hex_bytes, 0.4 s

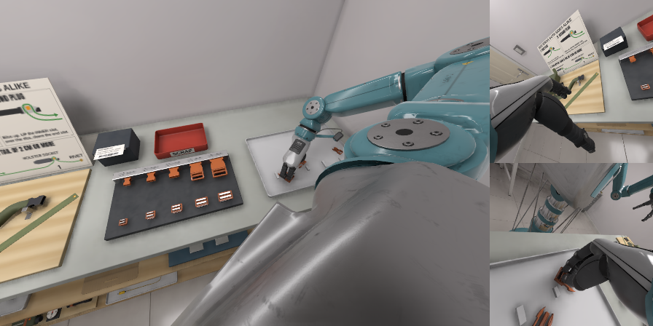R 154 499 347, -1 100 -1, -66 -2 -75, 2, tips 16 39 124, 24 56 125, 6 56 125. L -450 298 19, 0 100 0, 75 0 -66, 96, tips 15 12 123, 21 -106 124, 4 -106 125. Base. Head -49 52. Camera 525, 0 78 62, 100 0 0

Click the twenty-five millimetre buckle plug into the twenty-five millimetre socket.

84E80C7F0800800800F507F67F0809800800800800800800800800800800800800000800800800800800800800800800800800800800800
